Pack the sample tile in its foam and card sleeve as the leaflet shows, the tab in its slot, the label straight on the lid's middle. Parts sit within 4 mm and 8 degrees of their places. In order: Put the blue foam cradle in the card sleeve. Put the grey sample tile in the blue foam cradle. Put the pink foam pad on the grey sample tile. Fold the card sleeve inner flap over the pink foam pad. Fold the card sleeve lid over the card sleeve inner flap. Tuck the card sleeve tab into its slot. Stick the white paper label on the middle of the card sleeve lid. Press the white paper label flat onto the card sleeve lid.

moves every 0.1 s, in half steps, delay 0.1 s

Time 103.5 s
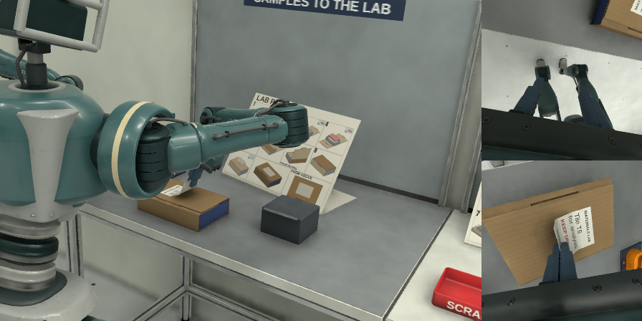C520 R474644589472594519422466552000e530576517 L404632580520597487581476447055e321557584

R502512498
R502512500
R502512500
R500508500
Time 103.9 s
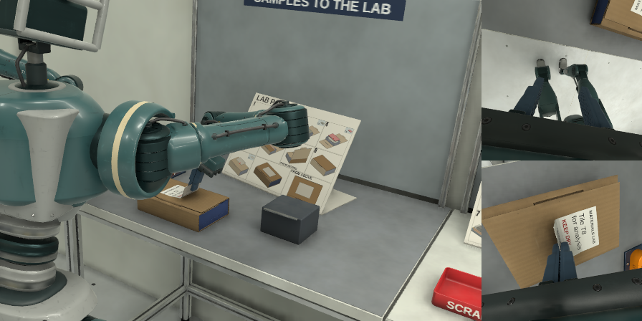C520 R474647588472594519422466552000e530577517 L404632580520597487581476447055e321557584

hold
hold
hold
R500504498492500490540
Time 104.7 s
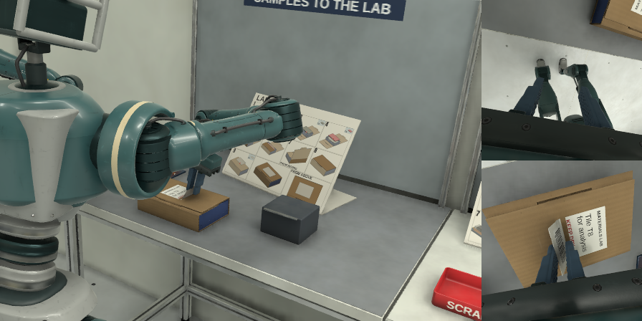C520 R475649588484598511418480554018e526575523 L404632580520597487581476447055e321557584

R502510498481498473500
R502508498489500483500
R502510498497500493526
R507508495500500500500
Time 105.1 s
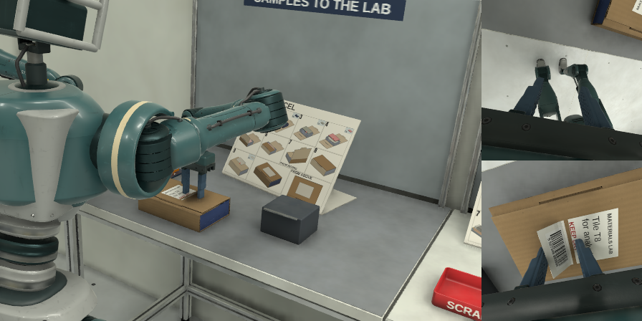C520 R476651588501600499417501555042e519573532 L404632580520597486581476447055e321557584

R510506494
R512504492
R510504492
R510504494
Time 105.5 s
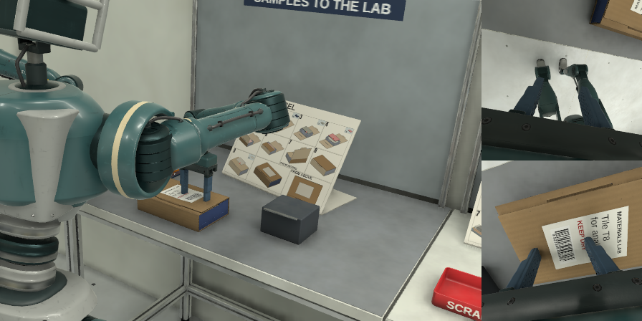C520 R477652587501600500417501555069e520573530 L404632580520597487581476447055e321557584

hold
hold
hold
R504488499
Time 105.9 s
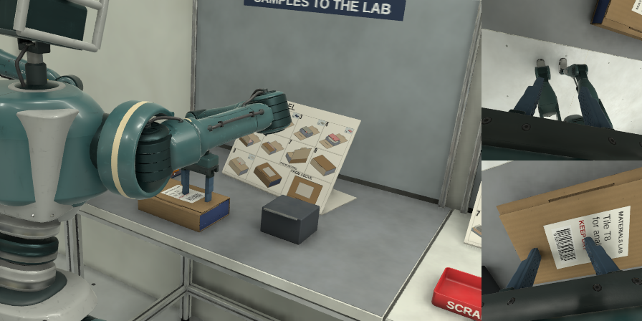C520 R478652586501600500417501555069e521573529 L404632580520597487581476447055e321557584

R502476502500500500500
R485476511502500502500
R469488520
R462496524
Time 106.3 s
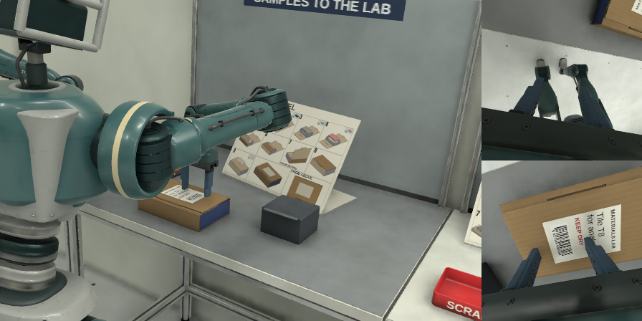C520 R478648587500600500417500555068e520572529 L404632580520597487581476447055e321557584

R464502525
R476512515
R488522508e487502512
R495522503e492502507
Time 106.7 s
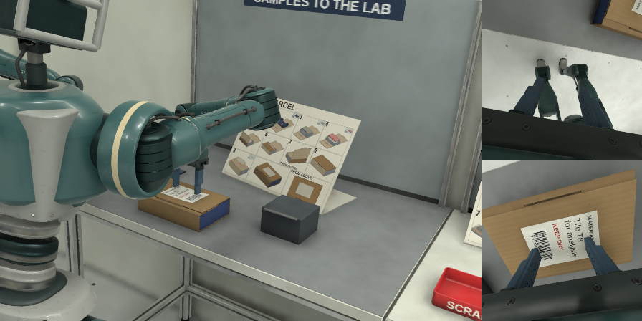C520 R470649591500600500417500555068e515573535 L404632580520597487581476447055e321557584

R498516502e497506503
hold
hold
hold
R500486500
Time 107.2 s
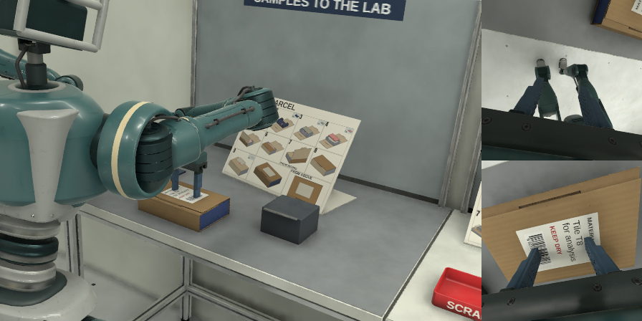C520 R470652592500600500417500555068e514574536 L404632580520597487581476447055e321557584

R500464498
R502452498
R506450493
R514444483
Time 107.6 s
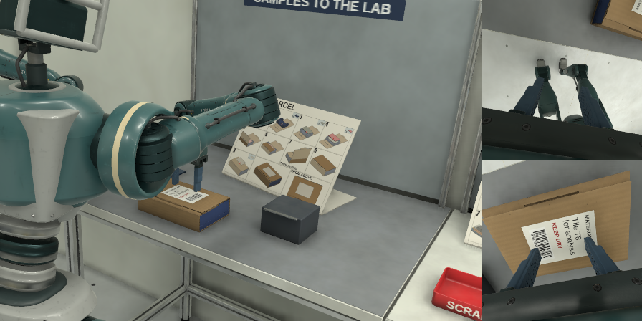C520 R470646591500600500417500555068e515571535 L404632580520597486581476447055e321558584

R521438472
R527436463
R529436461
R529436459
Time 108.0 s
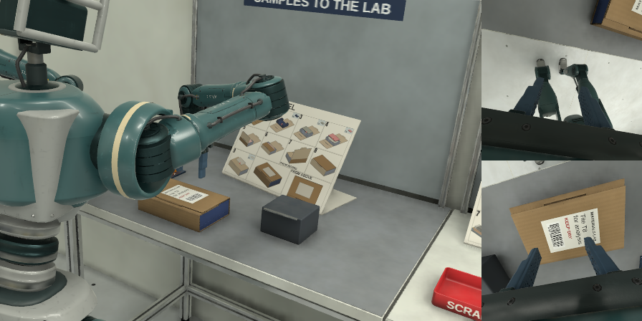C520 R474633586500600500417500555068e520565528 L404632580520597486581476447055e321558584

R529436459e525468452
R529436459e523468450
R529440463
R517462477
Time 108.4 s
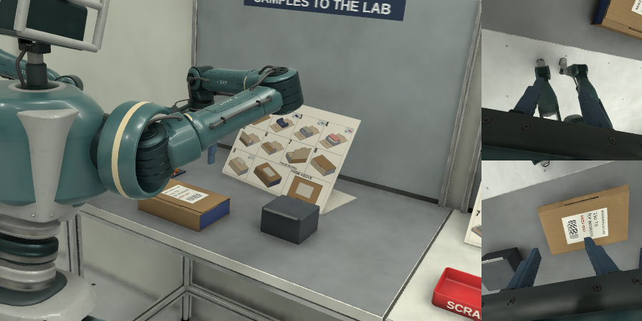C520 R480619577500600500417500555068e525558518 L404632580520597486581476447055e321557584

R506488491
hold
hold
hold
